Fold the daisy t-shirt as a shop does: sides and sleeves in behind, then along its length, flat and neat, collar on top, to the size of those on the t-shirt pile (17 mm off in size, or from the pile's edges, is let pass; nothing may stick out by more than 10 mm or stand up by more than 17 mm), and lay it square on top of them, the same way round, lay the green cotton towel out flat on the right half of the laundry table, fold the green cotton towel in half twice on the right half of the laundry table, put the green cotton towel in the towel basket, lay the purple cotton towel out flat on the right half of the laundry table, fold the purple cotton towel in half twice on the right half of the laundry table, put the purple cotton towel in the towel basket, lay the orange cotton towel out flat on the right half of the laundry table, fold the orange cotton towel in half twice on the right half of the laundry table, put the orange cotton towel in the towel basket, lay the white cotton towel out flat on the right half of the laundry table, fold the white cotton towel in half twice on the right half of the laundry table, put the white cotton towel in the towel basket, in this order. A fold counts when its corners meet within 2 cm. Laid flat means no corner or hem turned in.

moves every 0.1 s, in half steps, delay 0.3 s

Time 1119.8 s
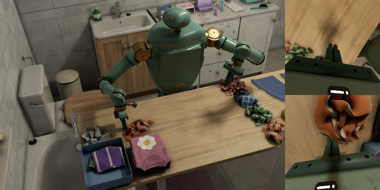C537 R450806569507598480532479408003e418773644 L603758599465592483445495583004e662749652

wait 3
R497502503
R497498503
R499494502
R499490504
R499484504498500501500
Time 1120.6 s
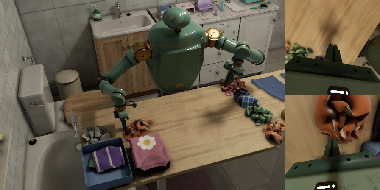C537 R450805569507598480532479408002e418773644 L603758599465592483445495583004e662749652

R501478504494500500500
R501474502493500498500
R501476502493500496500e500504508
R501480502e502506506
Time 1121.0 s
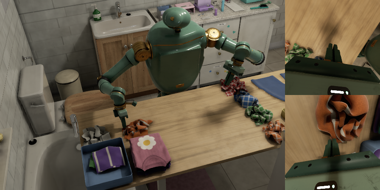C537 R450803570507598480532478408002e416771644 L603758599466592483445495583004e662749651

R498486501496500499500e501504504
R498492501
hold
hold
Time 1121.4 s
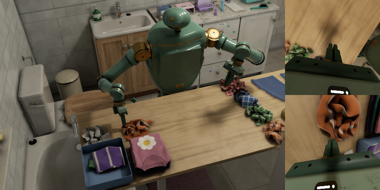C537 R450798570509596475532474409002e416771645 L603758599466592483445495583004e662749651

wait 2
R500484500498500499500
R502468499495500497500
R506452498493500498500
R508442500493500498500
